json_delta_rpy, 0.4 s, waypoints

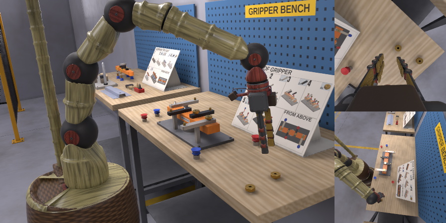R 542 -365 100, 11 -6 -99, -74 -67 -4, 42. Base. Camera -117 -1114 521, 39 88 -29, 90 -43 -8

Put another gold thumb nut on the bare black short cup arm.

{"arm": {"position": {"x": -1.3, "y": -48.4, "z": -34.8}, "rotation": {"roll": 3.4, "pitch": 6.1, "yaw": 9.3}}}
